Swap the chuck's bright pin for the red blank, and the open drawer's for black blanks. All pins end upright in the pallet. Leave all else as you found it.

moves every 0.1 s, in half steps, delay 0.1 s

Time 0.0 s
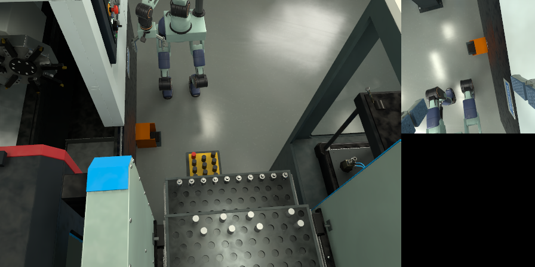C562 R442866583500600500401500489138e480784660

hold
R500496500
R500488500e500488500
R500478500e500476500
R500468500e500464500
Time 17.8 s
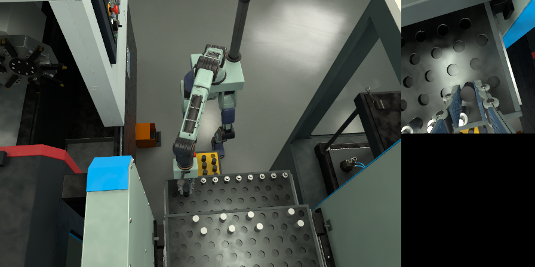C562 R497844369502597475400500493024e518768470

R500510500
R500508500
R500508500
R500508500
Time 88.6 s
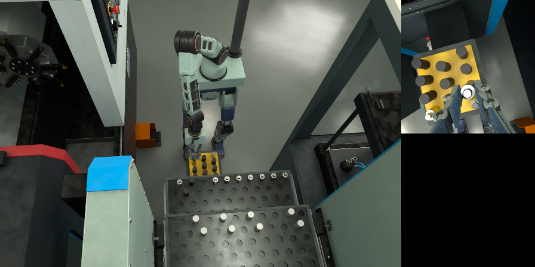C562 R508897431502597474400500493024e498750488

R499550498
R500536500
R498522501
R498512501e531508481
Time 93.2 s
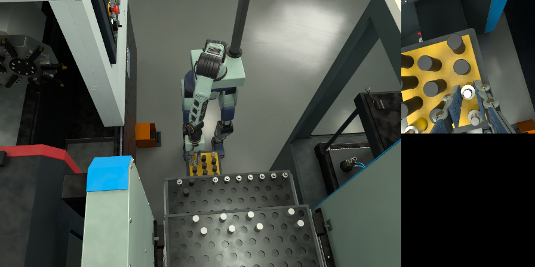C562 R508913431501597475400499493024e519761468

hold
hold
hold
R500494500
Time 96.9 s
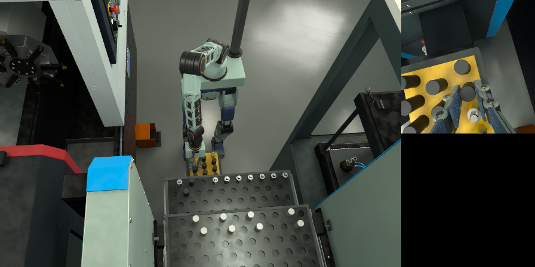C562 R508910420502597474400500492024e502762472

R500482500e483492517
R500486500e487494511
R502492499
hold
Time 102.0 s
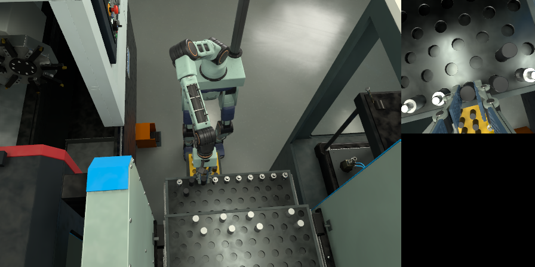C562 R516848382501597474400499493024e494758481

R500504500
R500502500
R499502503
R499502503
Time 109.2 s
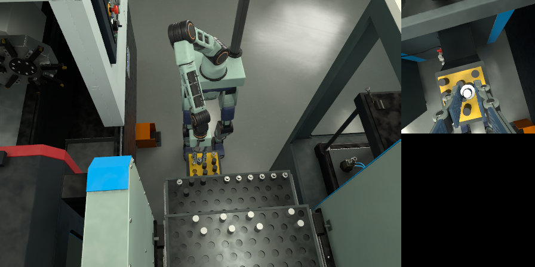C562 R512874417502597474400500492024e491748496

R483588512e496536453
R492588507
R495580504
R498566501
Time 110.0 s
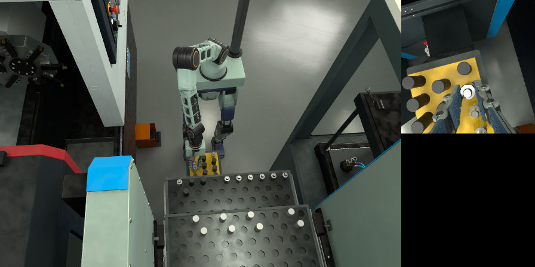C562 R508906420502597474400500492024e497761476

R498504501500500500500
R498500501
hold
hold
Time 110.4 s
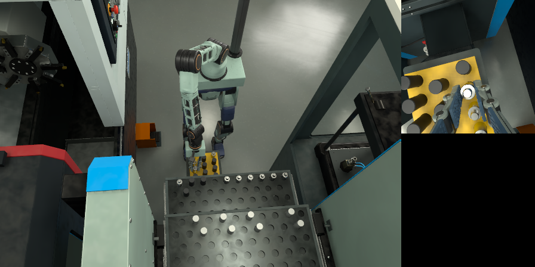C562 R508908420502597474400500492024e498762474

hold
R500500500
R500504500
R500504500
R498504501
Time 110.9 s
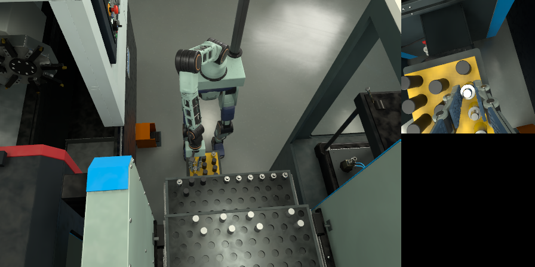C562 R508909420502597474400500492024e499762474

R499504503
R501506502
R502508499
R500508500
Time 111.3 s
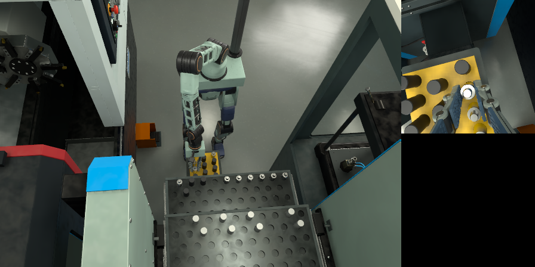C562 R508910420502597474400500492024e500763473

R501508502
R503506501
R502508499
R500508500
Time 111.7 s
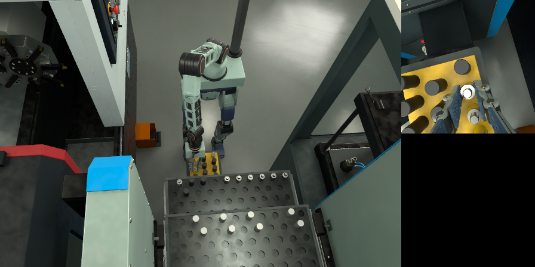C562 R508912420502597474400500492024e502764471

R501506502
R501504502
R501504502
R502504499
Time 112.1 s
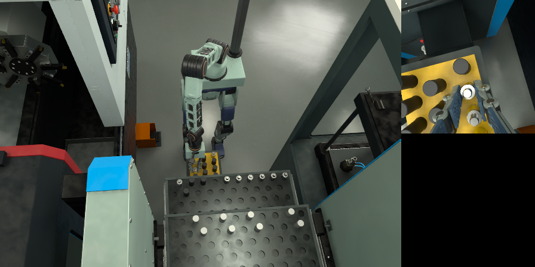C562 R508913420502597474400500492024e505764469

R500498500
hold
hold
hold
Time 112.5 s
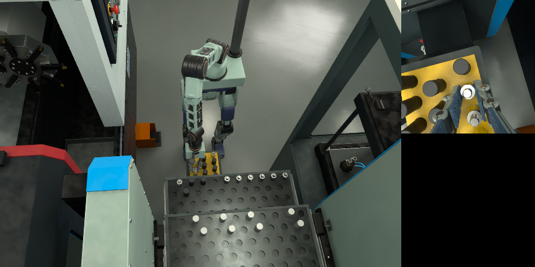C562 R508913420502597474400500492024e505764469

hold
hold
R500500500500500500514
R502500499500500500510
hold
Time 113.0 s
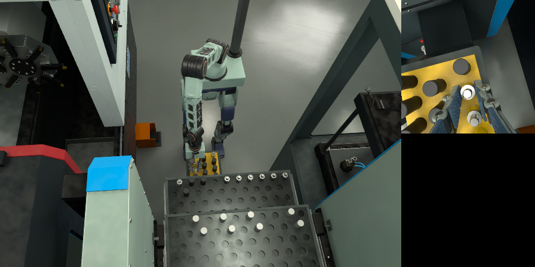C562 R508913420502597474400500492029e505764469

hold
hold
R498494501
R500484500500500500504
R500472500
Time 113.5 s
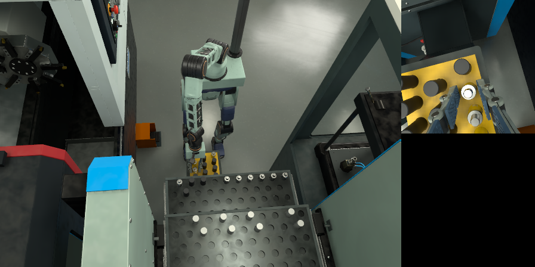C562 R508913420502597474400500492034e504764470

R500462500
R499458492
R499458479
R501478461
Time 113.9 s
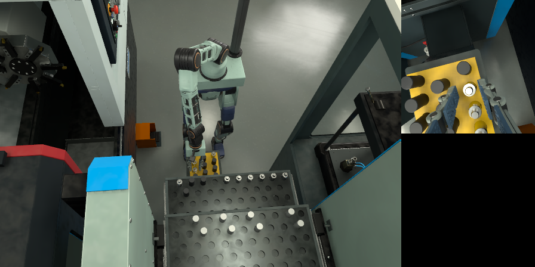C562 R508905419501597474400499492038e496761476

R503502448500502500500
R504524456
R503538478
R500540494e502528476
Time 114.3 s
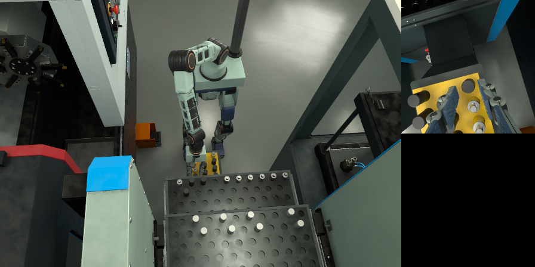C562 R509904410501597475400499493038e492765475

R499534498
R500524500
R501514502
R500504500
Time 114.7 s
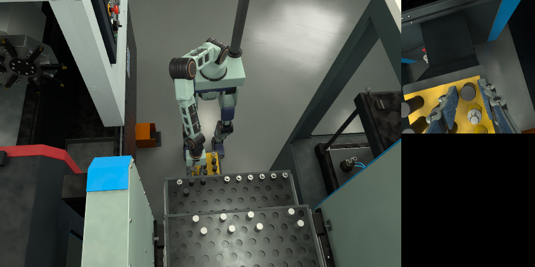C562 R509912410501597475400500493038e493770471

hold
hold
R500500500500500500476
hold
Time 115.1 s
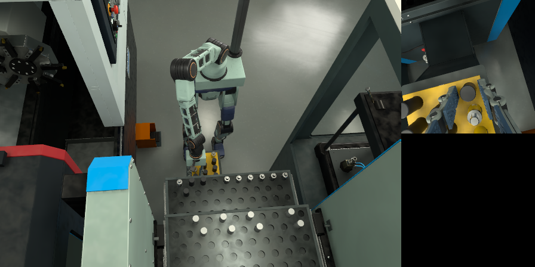C562 R509913410501597474400499493038e494770470

hold
hold
hold
hold
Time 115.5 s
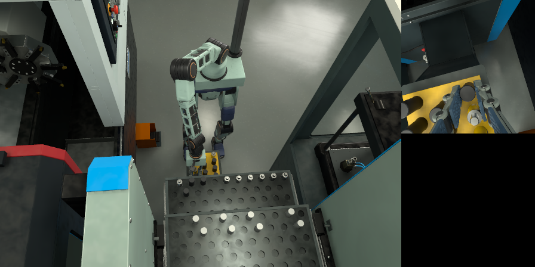C562 R509913410501597474400500493024e494770470

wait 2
R500496500
R500492500
R500486500
R500484500
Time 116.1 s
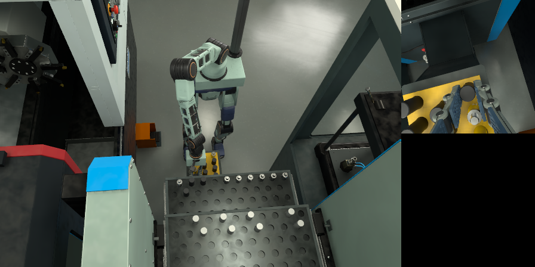C562 R509912410501597474400499493024e493770471

R500484500
R501480502
R498476501
R498470501
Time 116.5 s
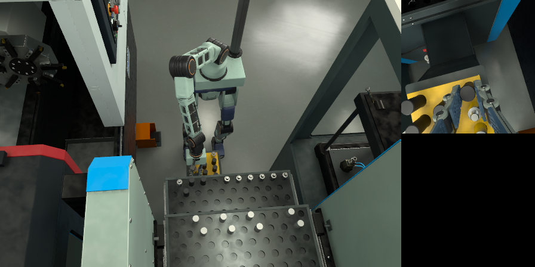C562 R509909410501597474400499493024e492768473

R500460500
R500444500
R504430499
R506420500
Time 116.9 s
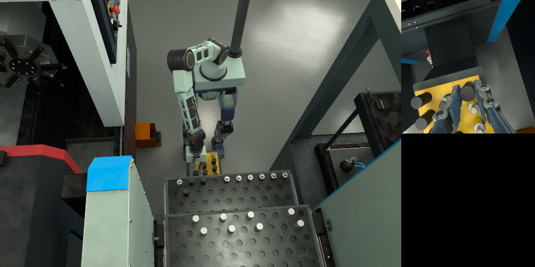C562 R509900410501597474400499493024e491763478

R511410502
R518400502e495460553
R523400500
R523402498
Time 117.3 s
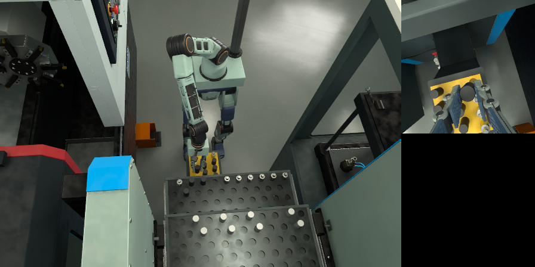C562 R511880410501597474400499493024e490754489

R522404496
R520400495
R516402498
R516402498499498498500e511476538
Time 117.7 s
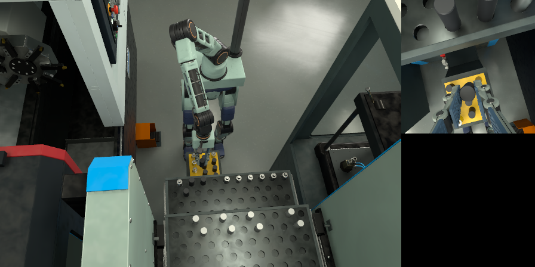C562 R516859410501597474400499493024e493745498

R521408495
R524414483
R525430464
R525448445
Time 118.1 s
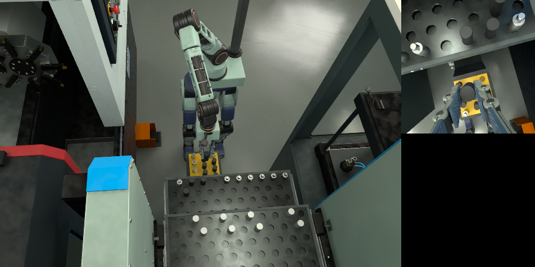C562 R520839409502597474400500492024e497741505

R522468424
R523484414e501542423
R522500418
R519514432
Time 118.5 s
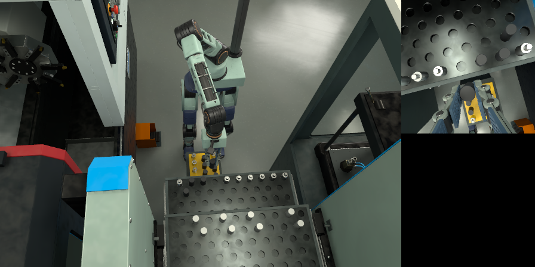C562 R526831394502597475400500492024e498747492

R512530456
R505544479
R500546494
R500538500
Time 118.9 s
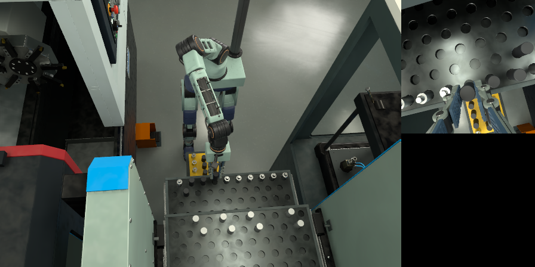C562 R529837383502597475400500492024e500754482

R500526500
R501516502
hold
hold
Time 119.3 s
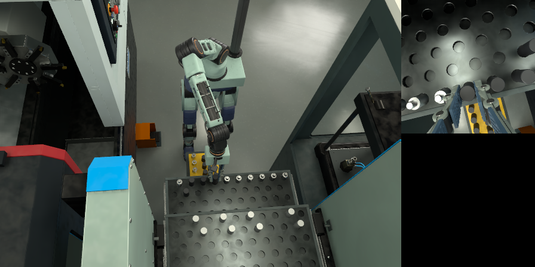C562 R529844383502597474400500492024e499755480

hold
hold
R500502500
R500506500
R502508499
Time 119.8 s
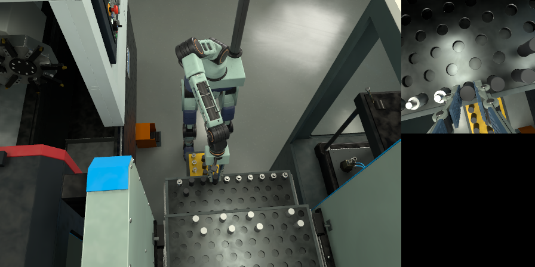C562 R529844383502597474400500492024e499755480

hold
R503504501
R501504502
R500506500e494508496
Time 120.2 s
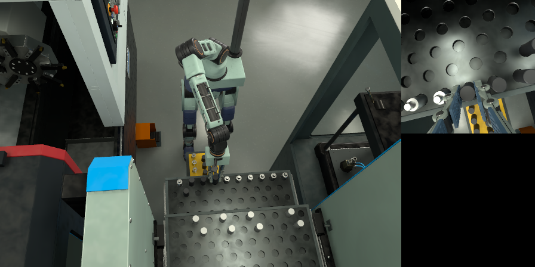C562 R529846383502597474400500492024e499755480

R500508500
R500508500
R501508502
R501508502
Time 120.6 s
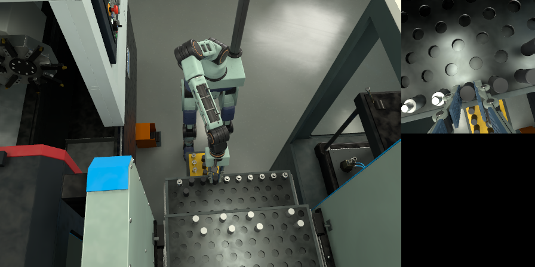C562 R529848383502597474400500493024e499757479

R500506500
R500504500
R500502500
R500502500
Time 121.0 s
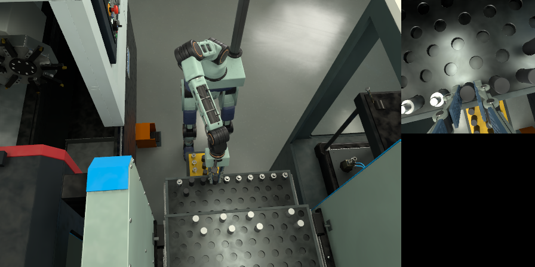C562 R529849383502597474400500492024e499757479

R500504500
hold
R500500500
hold
hold
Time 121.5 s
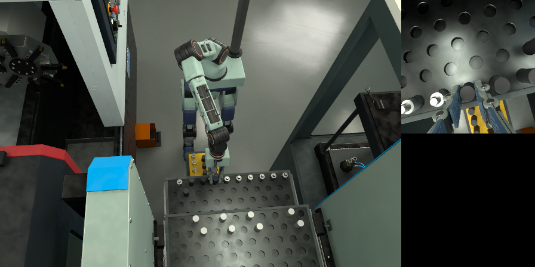C562 R529849383502597474400500492024e499757479

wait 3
R500500500500500500515
R500500500500500500510
hold
hold
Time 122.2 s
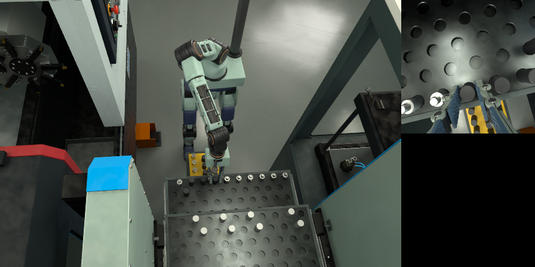C562 R529849383502597474400500492033e499757479

R500498500
R500488500
R502476499500500500504
R502462499
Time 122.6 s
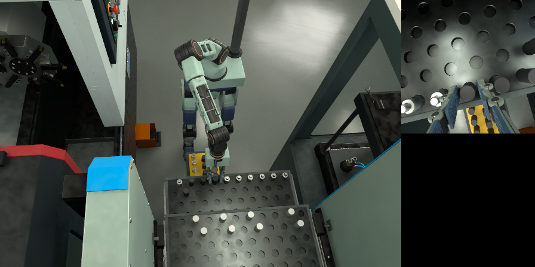C562 R529848383502597474400500492034e499757479

R508458499
R525462500
R545474501
R560492502
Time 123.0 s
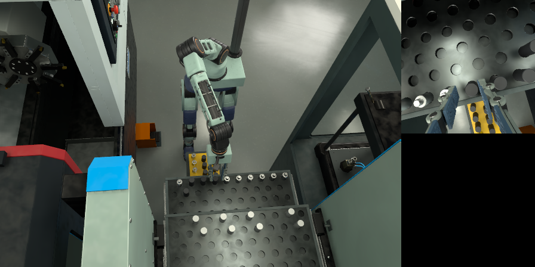C562 R532840383502597474400500492038e501754481

R559512505501502502500
R533534503e511510483
R511546502
R500544500
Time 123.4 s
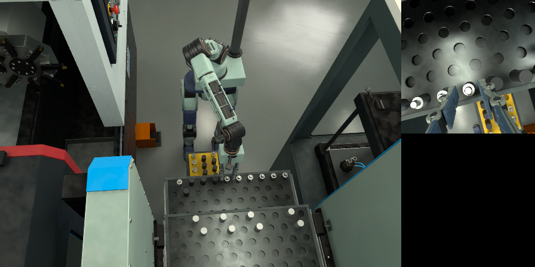C562 R543842384501597474400499493038e506754478

R501532502
R503520501
R500512500
hold
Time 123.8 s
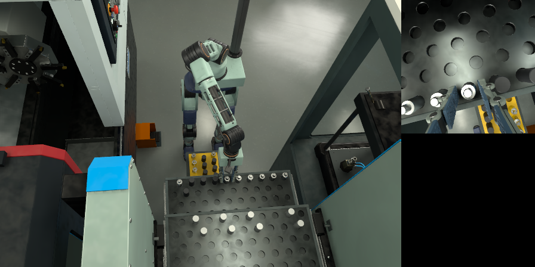C562 R543850384501597474400499493038e506756476

hold
hold
R500500500500498500476
hold
hold
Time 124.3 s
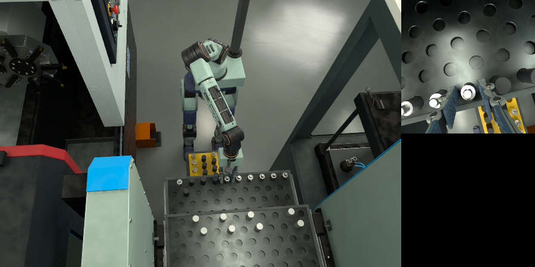C562 R543850384501597474400499493035e506756476

hold
hold
hold
hold
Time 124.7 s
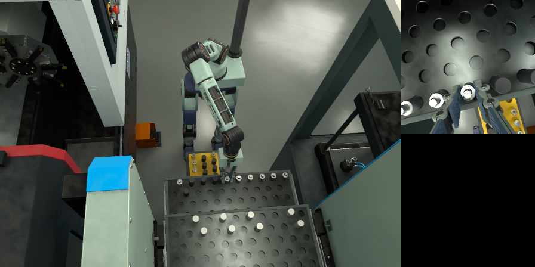C562 R543850384501597474400499492024e505756476

hold
R500496500
R500490500
R500484500
R500482500
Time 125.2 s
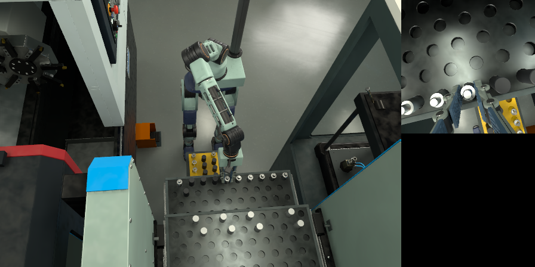C562 R543849384501597474400499492024e506756476

R500476500
R502470499
R501460502
R498454507
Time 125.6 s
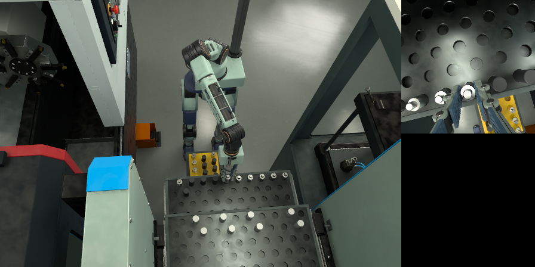C562 R543844384501597474400499492024e506755478

R490456520
R482464538
R474482564e480464558
R467498581502502499500
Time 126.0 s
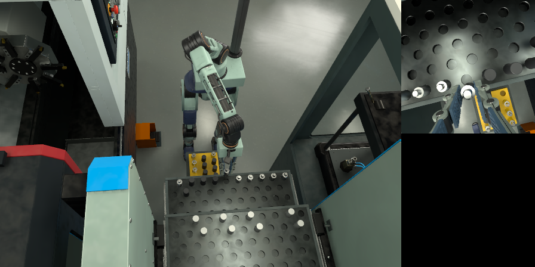C562 R540835390501597474400499492024e506749484

R463514581
R463528568
R463544551
R462558537
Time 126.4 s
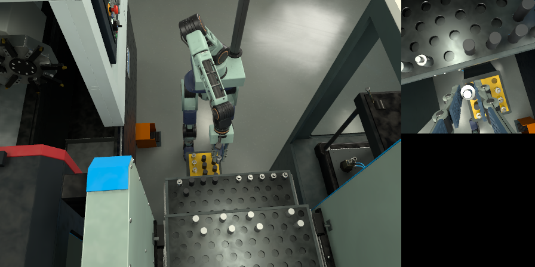C562 R532840406501597474400500493024e502742498

R460572520e475514494
R461584509
R461588503
R462588501
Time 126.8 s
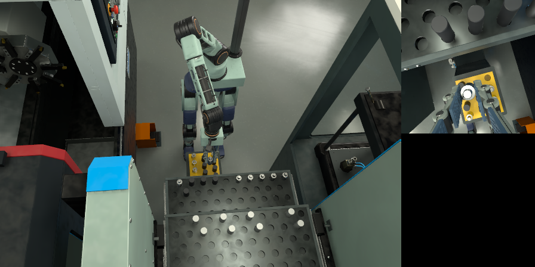C562 R524857410502597475400500493024e497744498

R462588501e474534467
R458590502
R461590503
R465588502
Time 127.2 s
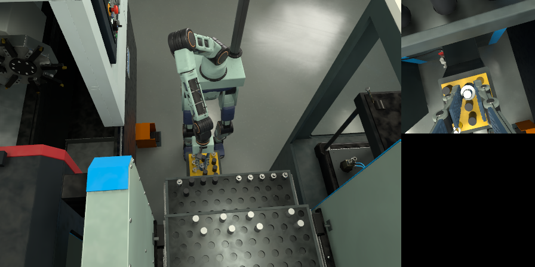C562 R515877410502597475400500493024e492752490

R475588500
R485586499e497542455
R494576502
R499566503
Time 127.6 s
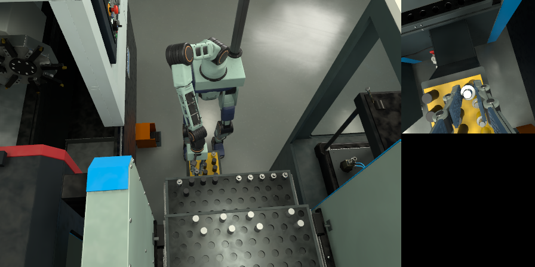C562 R510896410502597475400500493024e489761481

R500550500
R500540500
R498524501
R499510503
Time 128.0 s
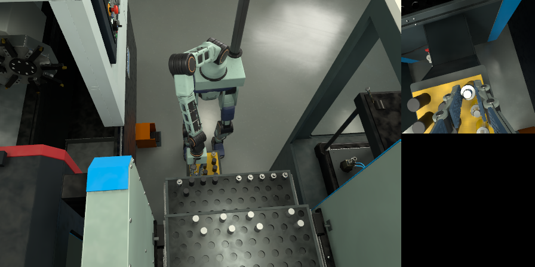C562 R510907410502597475400500493024e492767474

R499502503
hold
hold
R499502498
R497506497
